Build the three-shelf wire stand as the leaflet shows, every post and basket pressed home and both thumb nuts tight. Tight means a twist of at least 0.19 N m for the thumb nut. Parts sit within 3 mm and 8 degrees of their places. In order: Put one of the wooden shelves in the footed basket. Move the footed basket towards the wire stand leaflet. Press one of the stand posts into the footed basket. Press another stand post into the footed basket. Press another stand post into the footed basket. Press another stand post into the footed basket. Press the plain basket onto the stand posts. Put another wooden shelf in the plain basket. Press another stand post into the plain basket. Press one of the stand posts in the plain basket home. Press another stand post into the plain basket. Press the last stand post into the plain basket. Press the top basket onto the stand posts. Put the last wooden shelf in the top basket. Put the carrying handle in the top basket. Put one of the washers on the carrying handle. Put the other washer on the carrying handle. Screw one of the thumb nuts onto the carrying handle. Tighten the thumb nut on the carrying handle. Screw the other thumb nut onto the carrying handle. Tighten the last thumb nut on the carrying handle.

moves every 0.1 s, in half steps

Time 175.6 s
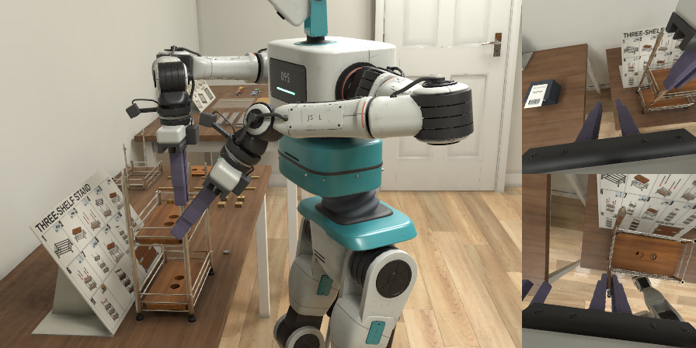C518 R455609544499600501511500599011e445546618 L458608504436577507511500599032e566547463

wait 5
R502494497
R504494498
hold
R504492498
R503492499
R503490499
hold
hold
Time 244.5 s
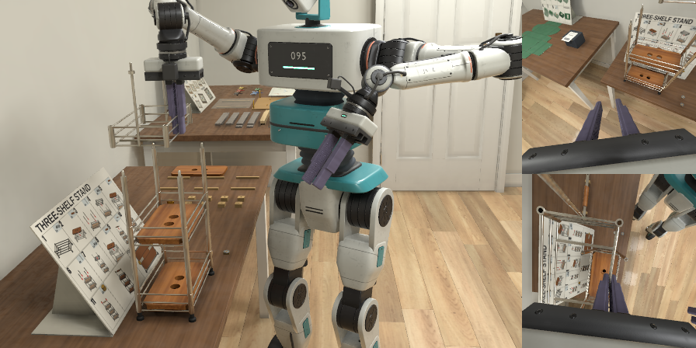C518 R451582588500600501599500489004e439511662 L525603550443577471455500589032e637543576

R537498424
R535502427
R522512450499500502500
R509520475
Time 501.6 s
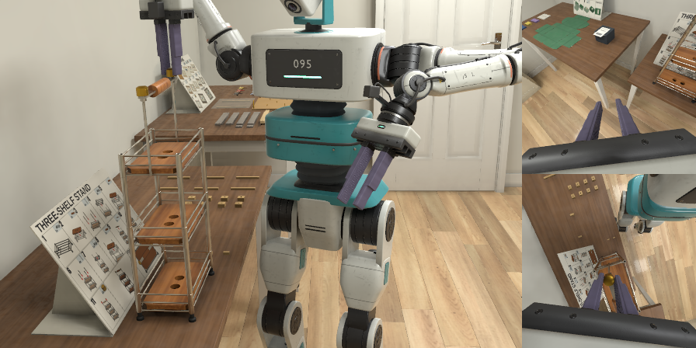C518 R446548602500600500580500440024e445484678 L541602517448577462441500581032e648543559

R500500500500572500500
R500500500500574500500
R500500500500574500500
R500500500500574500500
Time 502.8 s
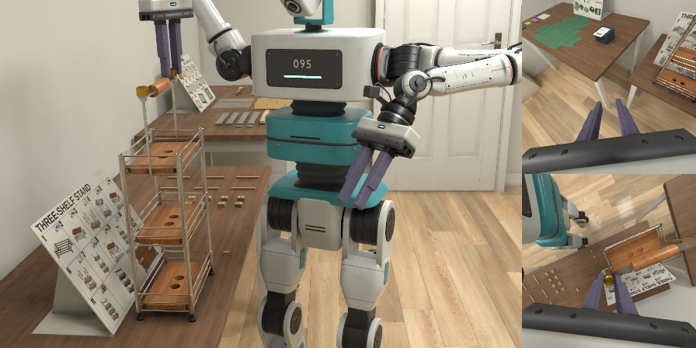C518 R446549602500600499433499426024e445484678 L541602517448577462441500581032e648543559

R500500500500562500500
R500500500500534500500
hold
hold
R500500500500500500515
R500500500500500500514
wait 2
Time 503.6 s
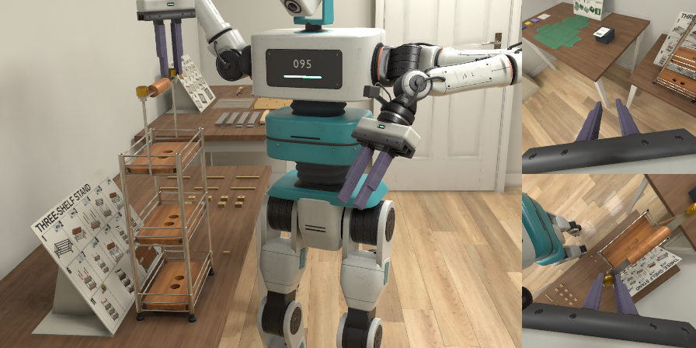C518 R445549602500600500418499443024e445484678 L541602517448577462441500581032e648543559

hold
hold
hold
hold
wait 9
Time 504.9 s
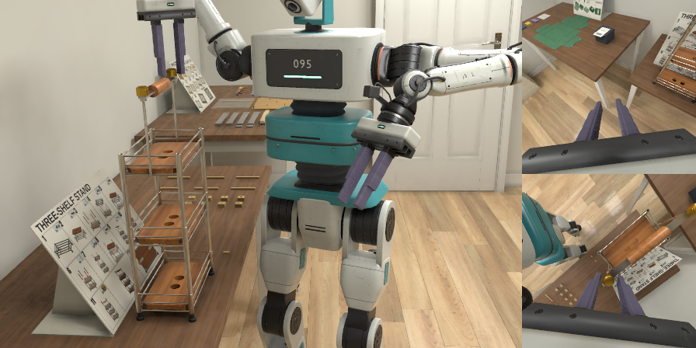C518 R445549602500600500418499443038e445484678 L541602517448577462441500581032e648543559

R500500500500490500500
R500500500500466500500
R500500500500448500500
R500500500500440500500
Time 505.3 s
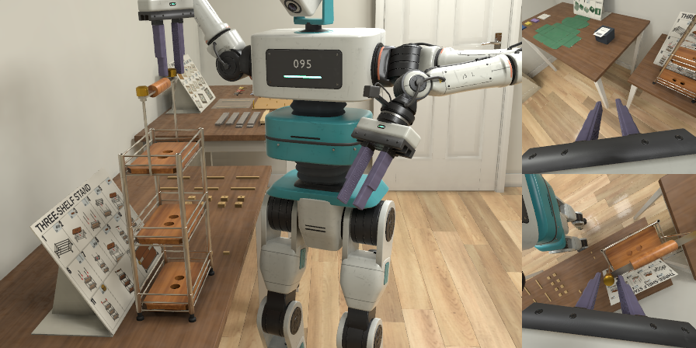C518 R446548602500600499437499422038e442486677 L541602517448577463441500581032e648543559

R500500500500438500500
R499500502500438500500
R499500502500438500500
R500500500500440500500
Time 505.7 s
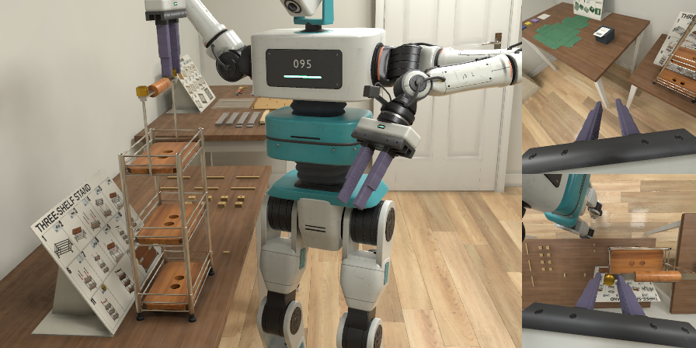C518 R446548602500600499479499402038e436489677 L541602517448577462441500581032e648543559

R501500498500440500500
R501502498500438500500
R498500499500438500500
R499500502500440500500
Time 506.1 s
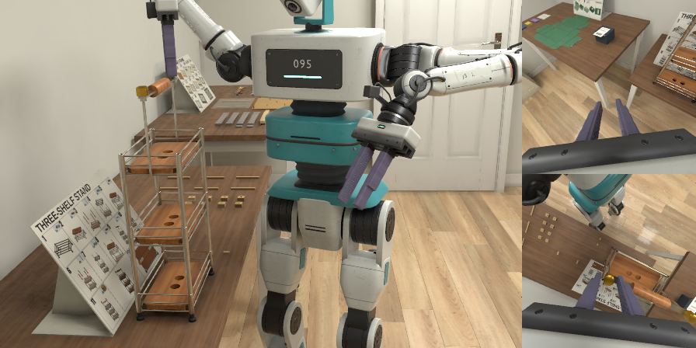C518 R446548602500600500525499403038e432493676 L541602517448577462441500581032e648543559

R500500500500440500500
R500500500500438500500
R500500500500438500500
R500500500500440500500
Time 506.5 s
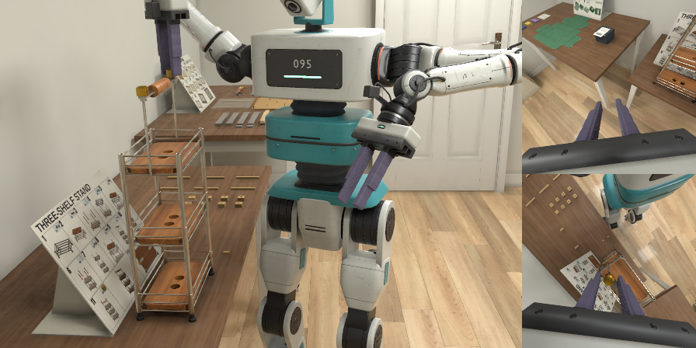C518 R446549602500600500566499425038e428496674 L541602517448577462441500581032e648543559

R500500500500440500500
R500500500500438500500
R501500498500438500500
R500500500500440500500
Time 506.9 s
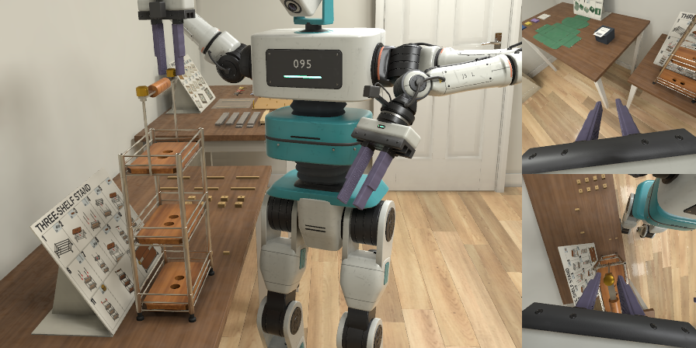C518 R446548602500600500593500463038e425498673 L541602517448577462441500581032e648543559

R500500500500440500500
R500500500500438500500
R500500500500438500500
R500500500500440500500
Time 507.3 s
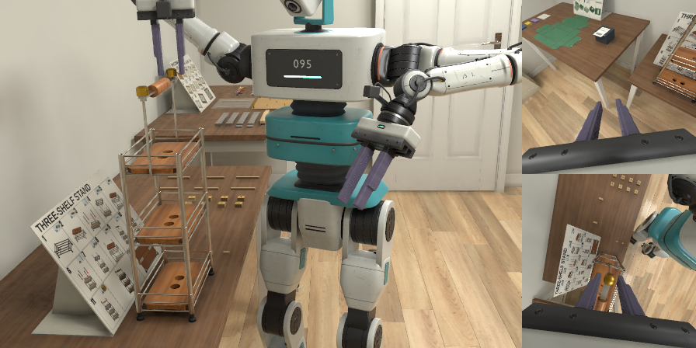C518 R446548603500600500600500508038e423501672 L541602517448577462441500581032e648543559

R500502500500440500500
R500500500500438500500
R500500500500438500500
R500500500500448500500
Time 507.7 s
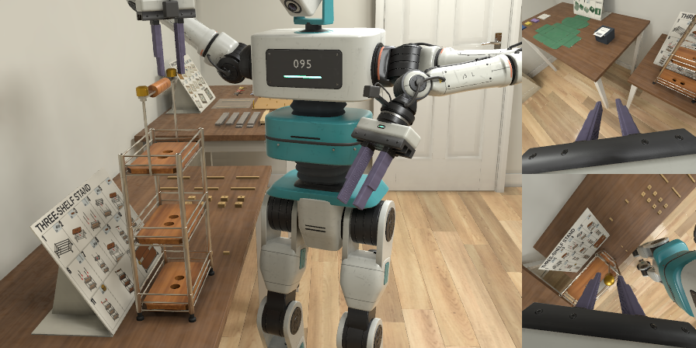C518 R446549603500600500586500551038e421503671 L541602517448577462441500581032e648543559

R502500501500472500500
hold
R500500500
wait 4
R500500500500500500497
hold
hold
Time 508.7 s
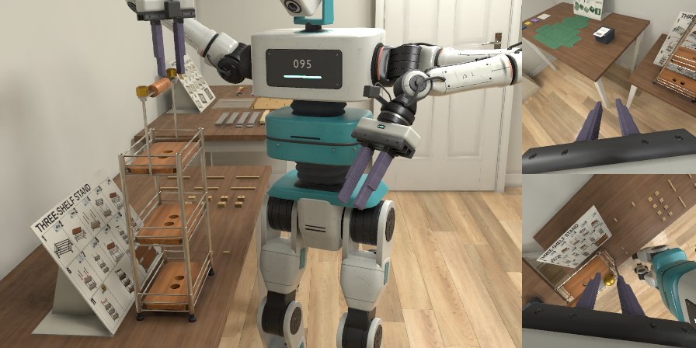C518 R446549603500600500582500557038e421504670 L541602517448577462441500581032e648543559

hold
hold
R500500500500500500497
hold
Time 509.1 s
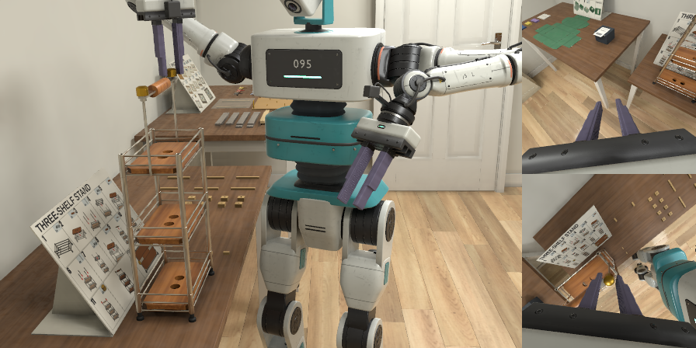C518 R446549603500600500582500557032e421504670 L541602517448577462441500581032e648543559

R500500500500500500497
hold
R500500500500500500497
hold
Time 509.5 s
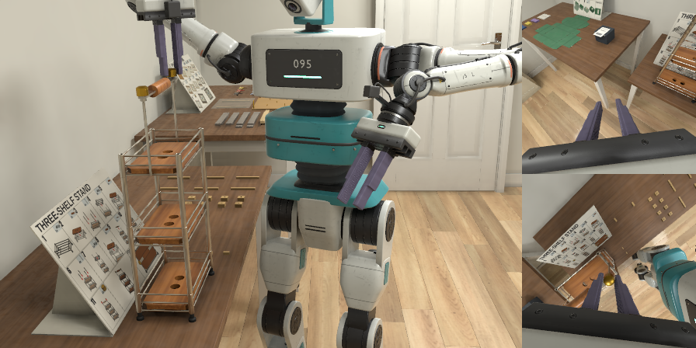C518 R446549603500600500582500557026e421504670 L541602517448577462441500581032e648543559

R500500500500500500497
hold
R500500500500500500497
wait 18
R500500500500512500500
R500500500500544500500
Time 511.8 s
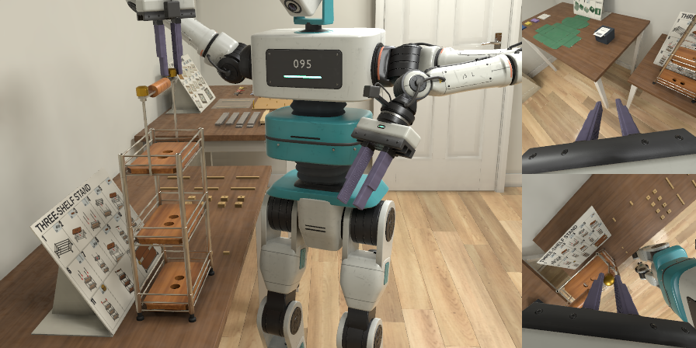C518 R446549603500600500586500551024e421503670 L541602517448577462441500581032e648543559

R500500500500568500500
R500500500500578500500
R500500500500580500500
R500500500500580500500
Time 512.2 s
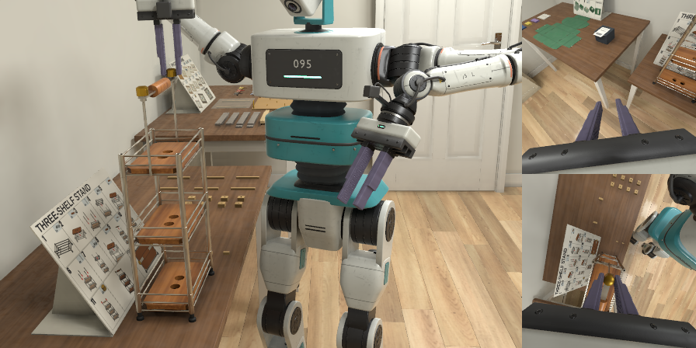C518 R446549603500600500600500495024e424499673 L541602517448577462441500581032e648543559

R500500500501578498500
R500500500500578500500
R500500500500580500500
R500500500500580500500
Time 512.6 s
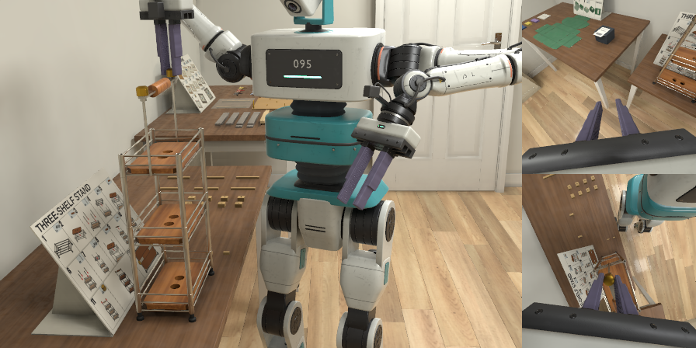C518 R446549602501600500580499439024e429495675 L541602517448577462441500581032e648543559

R500500500500580500500
R500500500500578500500
R500500500500578500500
R500500500500580500500
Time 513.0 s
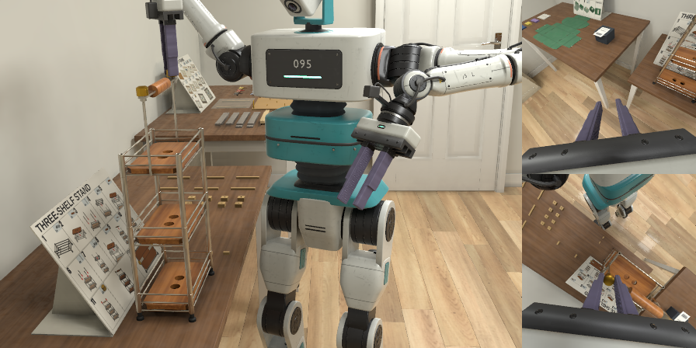C518 R446549602500600499532499405024e436490677 L541602517448577462441500581032e648543559

R500500500500580500500
R500500500500578500500
R500500500500578500500
R500500500500578500500
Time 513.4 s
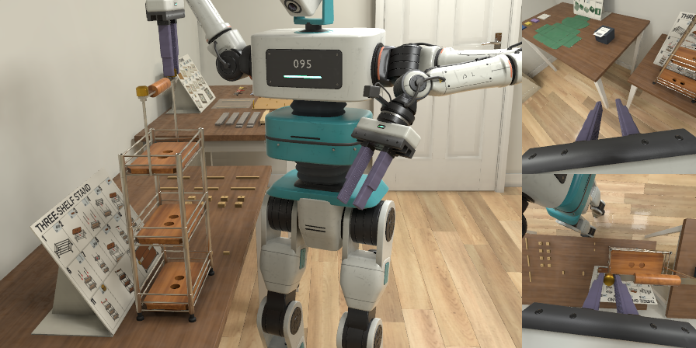C518 R446549602500600499473499404024e444484678 L541602517448577462441500581032e648543559

R500500500500580500500
R500500500500580500500
R500500500500578500500
R500500500500566500500
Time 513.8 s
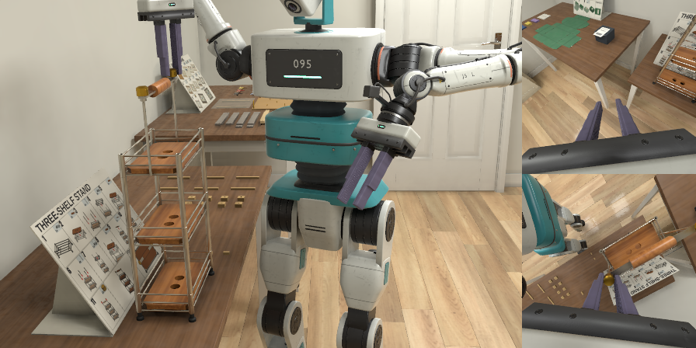C518 R445549602500600499424499435024e445484678 L541602517448577462441500581032e648543559

R500500500500536500500
hold
hold
R500500500500500500514
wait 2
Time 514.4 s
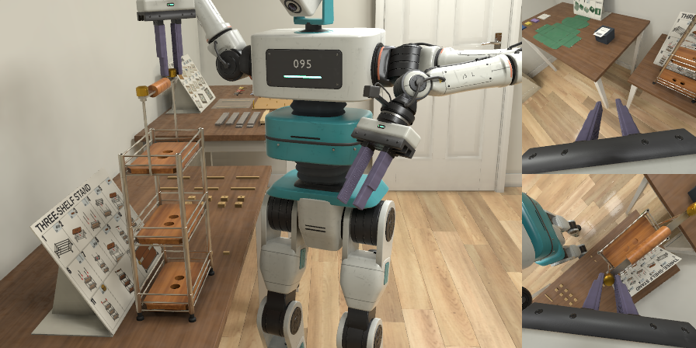C518 R445549602500600499418499443024e445484678 L541602517448577462441500581032e648543559

hold
hold
hold
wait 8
R500500500500490500500
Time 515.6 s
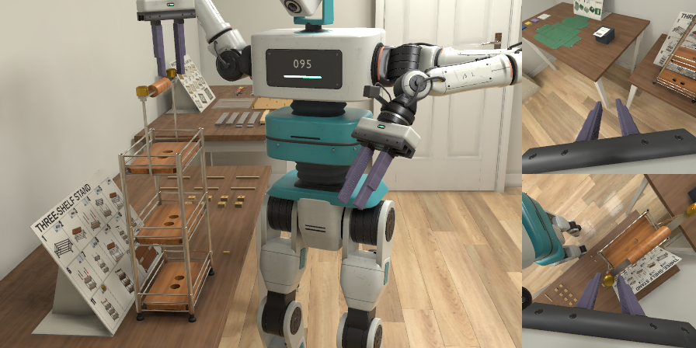C518 R445549602500600499418499443038e445484678 L541602517448577462441500581032e648543559

R500500500500466500500
R500500500500448500500
R500500500500440500500
R500500500500438500500
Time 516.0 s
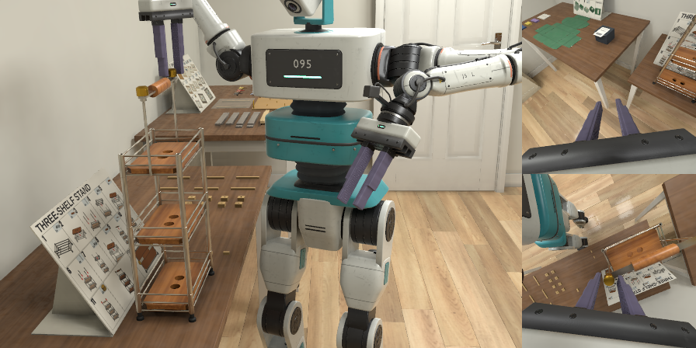C518 R446549602500600499442499419038e440487678 L541602517448577463441500581032e648543559

R500500500500438500500
R500500500500438500500
R500500500500440500500
R500500500500440500500
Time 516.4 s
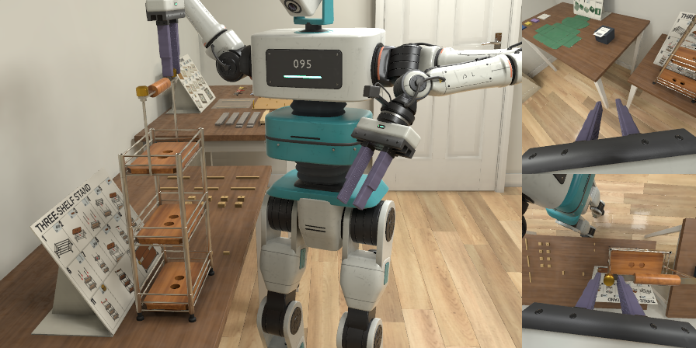C518 R446549602500600499485499401038e435490677 L541602517448577462441500581032e648543559

R500500500500438500500
R498500499500438500500
R498500499500440500500
R500500500500440500500
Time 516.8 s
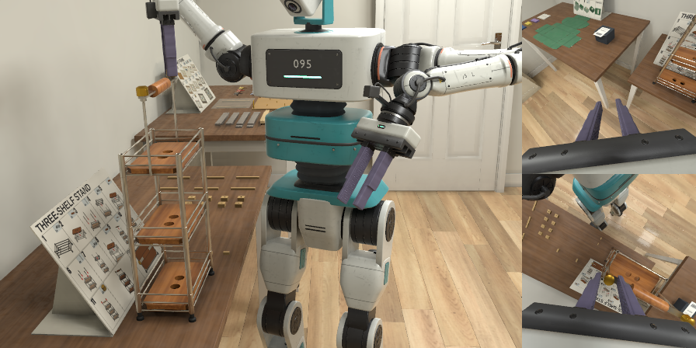C518 R446549602501600499531499405038e431493675 L541602517448577462441500581032e648543559

R500500500500438500500
R502500501500438500500
R502502501500440500500
R500502500500440500500
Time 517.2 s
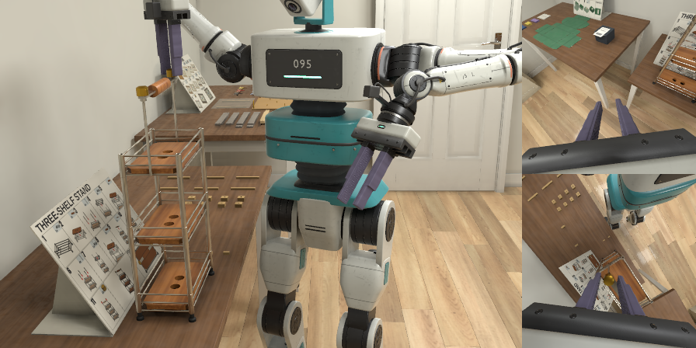C518 R446549602501600500570499429038e427496674 L541602517448577462441500581032e648543559

R500500500500438500500
R500500500500438500500
R500500500500440500500
R500500500500440500500
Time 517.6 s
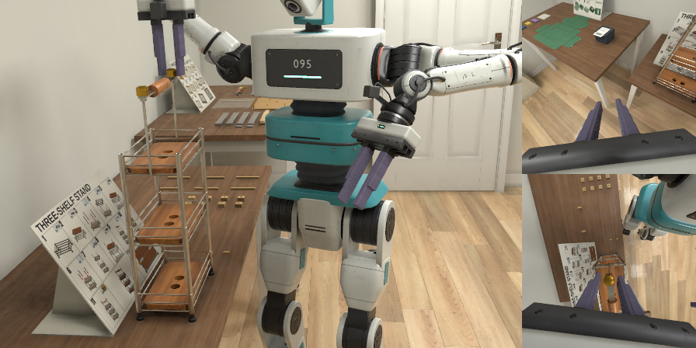C518 R446549603501600500595499468038e425499673 L541602517448577462441500581032e648543559

R500500500500438500500
R500500500500438500500
R500500500500440500500
R500500500500440500500
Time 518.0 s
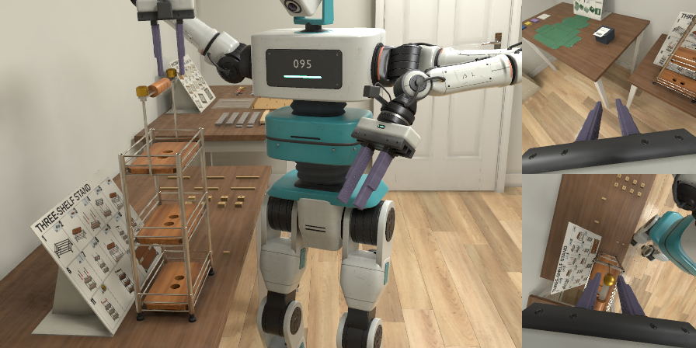C518 R446549603500600500599500514038e423501672 L541602517448577462441500581032e648543559

R500500500500438500500
R500500500500438500500
R500500500500448500500
R500500500500472500500
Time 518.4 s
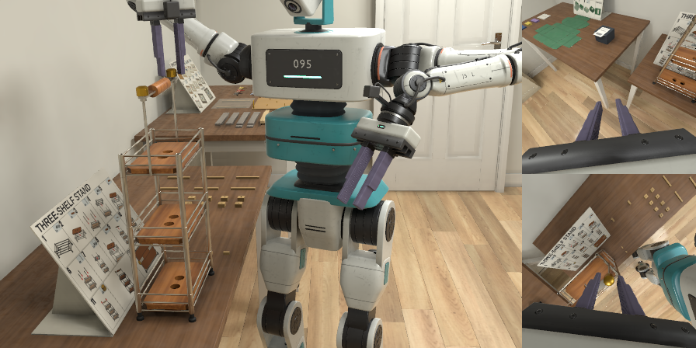C518 R446549603500600500584500555038e421503670 L541602517448577462441500581032e648543559

hold
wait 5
R500500500500500500497
hold
hold
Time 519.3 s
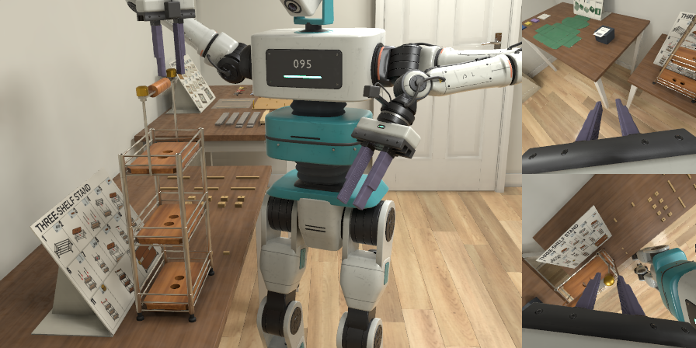C518 R446549603500600500582500558038e421503670 L541602517448577462441500581032e648543559

hold
R500500500500500500497
hold
R500500500500500500497
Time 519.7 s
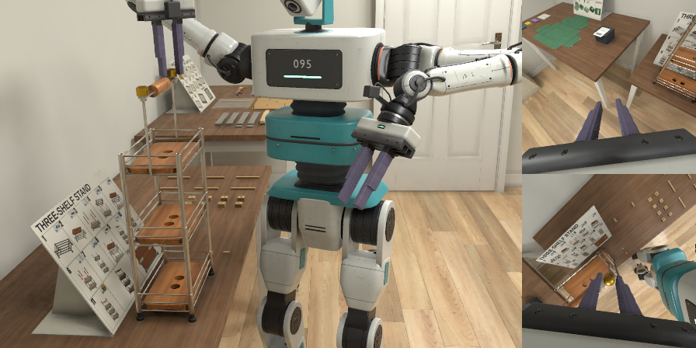C518 R446549603500600500582500558032e421503670 L541602517448577462441500581032e648543559

hold
R500500500500500500497
hold
R500500500500500500497
hold
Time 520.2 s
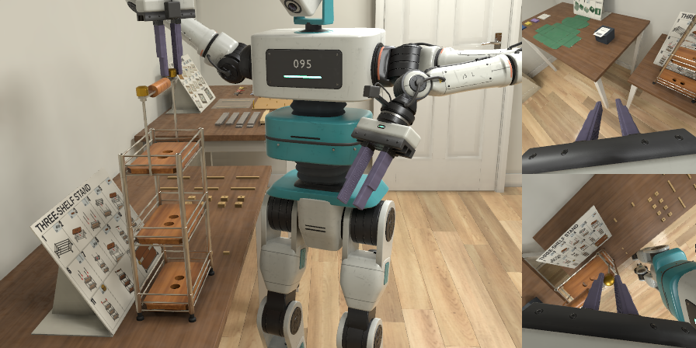C518 R446549603500600500582500558024e421503670 L541602517448577462441500581032e648543559

R500500500500500500497
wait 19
R500500500500512500500
R500500500500544500500
R500500500500570500500
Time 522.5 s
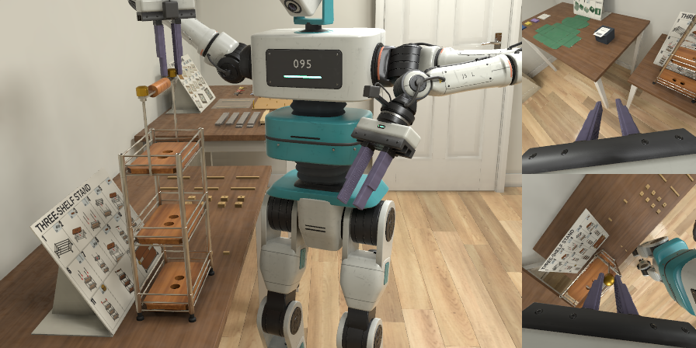C518 R446549603500600500592500539024e422502671 L541602517448577462441500581032e648543559

R500500500500578500500
R500500500500578500500
R500500500500578500500
R500500500500580500500
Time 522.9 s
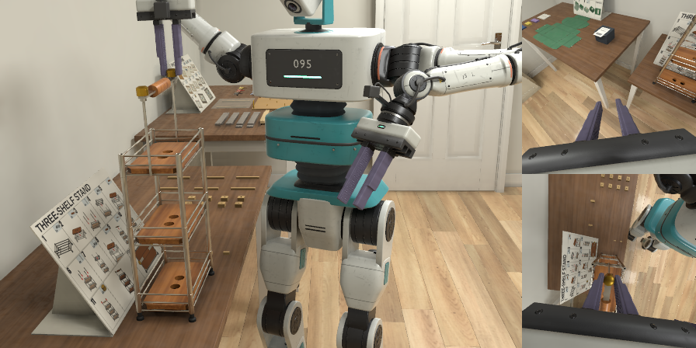C518 R446549603500600500598500480024e425498673 L541602517448577462441500581032e648543559

R500500500500580500500
R500500500500580500500
R500500500500578500500
R500500500500578500500
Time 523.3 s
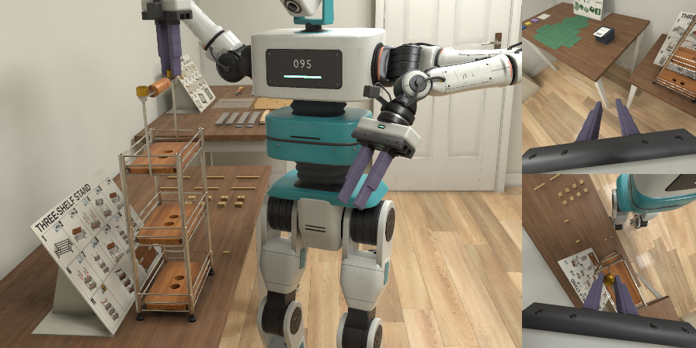C518 R446549602500600500570499429024e431493676 L541602517448577462441500581032e648543559

R500500500500580500500
R500500500500580500500
R500500500500578500500
R500500500500578500500
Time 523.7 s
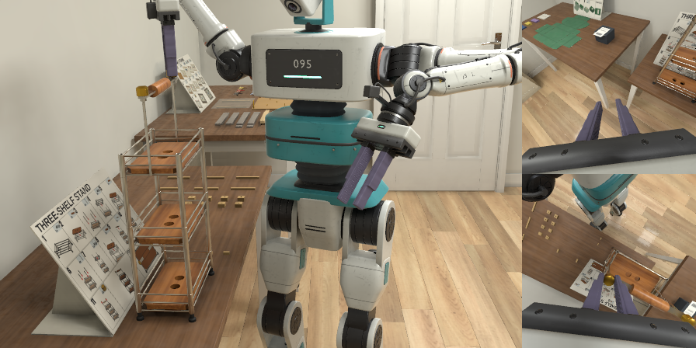C518 R446549602500600499517499402024e438488677 L541602517448577462441500581032e648543559

R500500500500580500500
R500500500500580500500
R500500500500578500500
R500500500500578500500
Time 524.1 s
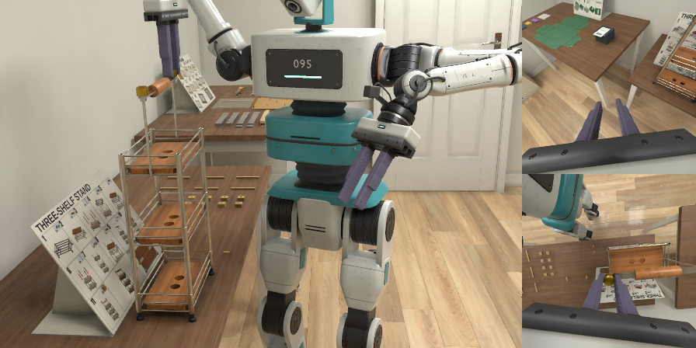C518 R446549602500600499459499409024e445484678 L541603517448577463441500581032e648543559

R500500500500578500500
R500500500500580500500
R500500500500568500500
R500500500500536500500
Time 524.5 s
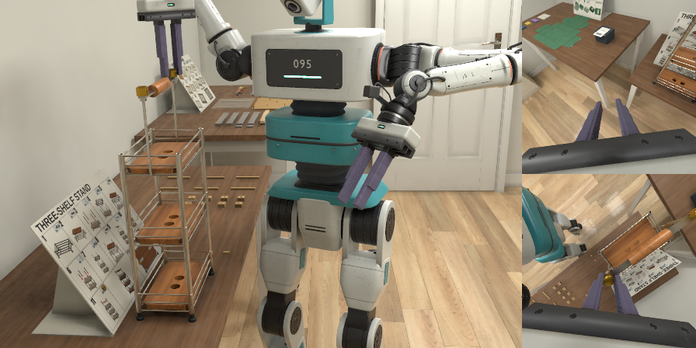C518 R445549602500600499419499442024e445484678 L541602517448577462441500581032e648543559

R500500500500510500500
hold
hold
R500500500500500500514
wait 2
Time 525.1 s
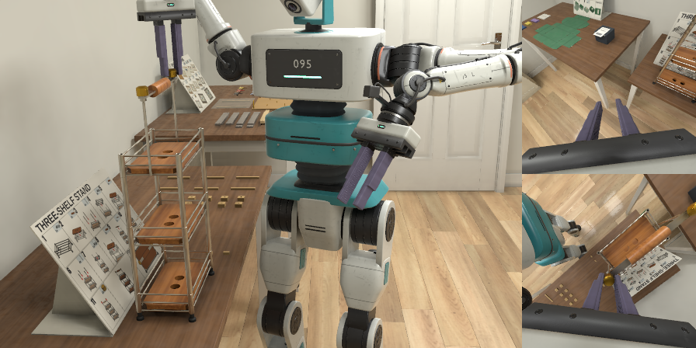C518 R445549602500600499418499443026e445484678 L541602517448577462441500581032e648543559

hold
hold
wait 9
R500500500500490500500
R500500500500466500500
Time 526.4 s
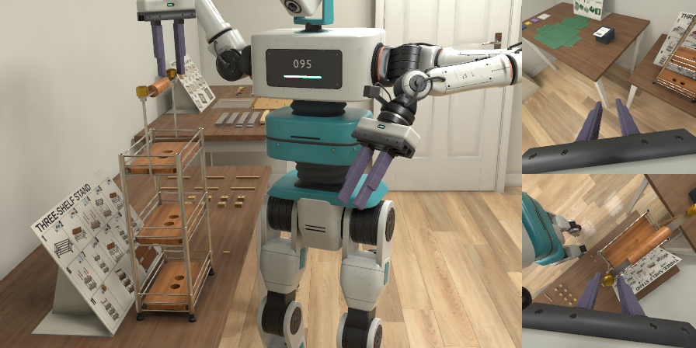C518 R446549602500600499420499440038e444484678 L541602517448577462441500581032e648543559

R500500500500448500500
R500500500500440500500
R500500500500438500500
R500500500500438500500
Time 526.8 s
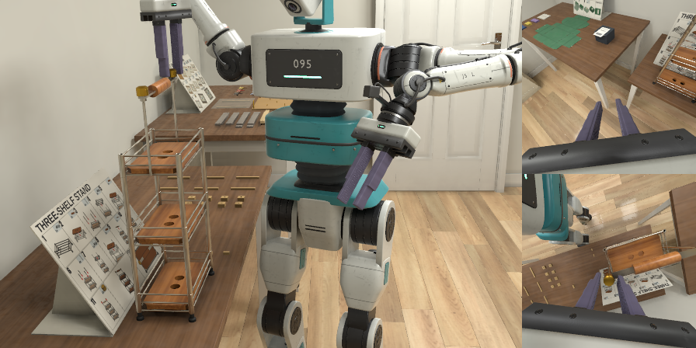C518 R446549602500600499452499412038e439487677 L541602517448577462441500581032e648543559

R499500502500438500500
R500500500500440500500
R500500500500440500500
R500500500500438500500
